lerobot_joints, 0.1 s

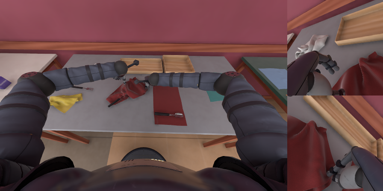R joints 77 22 -103 87 38 -57 78, 608 -29 18, 3 2 -100, 99 15 3, 0, tips 11 46 123, 24 46 124, 6 65 124, -10 43 56, -22 42 51. L joints 78 32 -93 95 41 -85 103, 613 150 86, 5 -5 -100, -83 -55 -2, 42, tips 15 -18 125, 24 -75 125, 6 -75 125, -10 -40 66, -22 -39 60. Torso joints 683. Base. Head 0 54. Camera 123 0 584, 58 0 -81, 0 -100 0
{"right_j1.pos": 77.0, "right_j2.pos": 21.8, "right_j3.pos": -102.8, "right_j4.pos": 87.1, "right_j5.pos": 38.3, "right_j6.pos": -56.7, "right_j7.pos": 77.9, "right_grip.pos": 0, "right_thumb_x.pos": 10.6, "right_thumb_y.pos": 46.1, "right_thumb_z.pos": 123.1, "right_index_x.pos": 24.5, "right_index_y.pos": 46.0, "right_index_z.pos": 124.3, "right_middle_x.pos": 6.2, "right_middle_y.pos": 64.6, "right_middle_z.pos": 124.1, "right_ring_x.pos": -9.7, "right_ring_y.pos": 43.3, "right_ring_z.pos": 55.7, "right_little_x.pos": -21.9, "right_little_y.pos": 41.7, "right_little_z.pos": 50.9, "left_j1.pos": 78.4, "left_j2.pos": 31.7, "left_j3.pos": -92.6, "left_j4.pos": 94.8, "left_j5.pos": 41.1, "left_j6.pos": -85.3, "left_j7.pos": 103.3, "left_grip.pos": 44, "left_thumb_x.pos": 14.6, "left_thumb_y.pos": -18.0, "left_thumb_z.pos": 124.6, "left_index_x.pos": 23.8, "left_index_y.pos": -74.8, "left_index_z.pos": 125.4, "left_middle_x.pos": 6.4, "left_middle_y.pos": -74.9, "left_middle_z.pos": 125.4, "left_ring_x.pos": -10.2, "left_ring_y.pos": -40.3, "left_ring_z.pos": 66.1, "left_little_x.pos": -21.7, "left_little_y.pos": -39.2, "left_little_z.pos": 59.6, "t1.pos": 682.9, "forward.pos": 0.0, "left.pos": 0.0, "turn_left.pos": 0.0, "pan.pos": 0.0, "tilt.pos": 54.4}

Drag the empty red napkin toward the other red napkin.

{"right_j1.pos": 77.0, "right_j2.pos": 21.8, "right_j3.pos": -102.8, "right_j4.pos": 87.1, "right_j5.pos": 38.3, "right_j6.pos": -56.7, "right_j7.pos": 77.9, "right_grip.pos": 0, "right_thumb_x.pos": 16.5, "right_thumb_y.pos": 53.5, "right_thumb_z.pos": 120.7, "right_index_x.pos": 22.2, "right_index_y.pos": 42.6, "right_index_z.pos": 123.2, "right_middle_x.pos": 6.6, "right_middle_y.pos": 63.8, "right_middle_z.pos": 123.4, "right_ring_x.pos": -10.2, "right_ring_y.pos": 43.0, "right_ring_z.pos": 55.6, "right_little_x.pos": -21.5, "right_little_y.pos": 41.7, "right_little_z.pos": 50.9, "left_j1.pos": 78.3, "left_j2.pos": 36.3, "left_j3.pos": -93.3, "left_j4.pos": 103.0, "left_j5.pos": 41.4, "left_j6.pos": -89.3, "left_j7.pos": 107.1, "left_grip.pos": 43, "left_thumb_x.pos": 14.6, "left_thumb_y.pos": -18.1, "left_thumb_z.pos": 124.6, "left_index_x.pos": 23.8, "left_index_y.pos": -74.8, "left_index_z.pos": 125.4, "left_middle_x.pos": 6.3, "left_middle_y.pos": -74.9, "left_middle_z.pos": 125.3, "left_ring_x.pos": -10.3, "left_ring_y.pos": -40.3, "left_ring_z.pos": 66.2, "left_little_x.pos": -21.4, "left_little_y.pos": -39.2, "left_little_z.pos": 59.7, "t1.pos": 683.2, "forward.pos": 0.0, "left.pos": 0.0, "turn_left.pos": 0.0, "pan.pos": -0.1, "tilt.pos": 54.4}
